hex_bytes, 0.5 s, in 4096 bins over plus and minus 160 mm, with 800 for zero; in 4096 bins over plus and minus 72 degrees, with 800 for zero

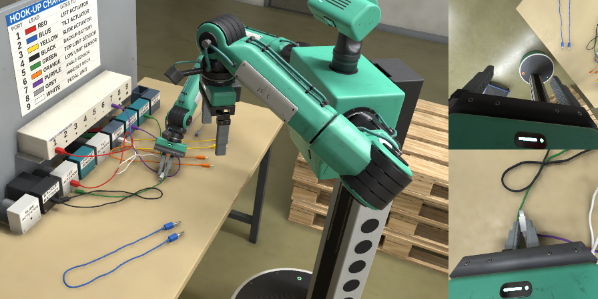R -134 1143 1525, -23 85 -47, -97 -15 19, 12. L 22 564 898, 0 100 0, -25 0 97, 110. Base. Camera 1968, 4 56 83, 100 -8 0

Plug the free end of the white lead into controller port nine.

91585162C800800800FFF800800800800800800000800800800
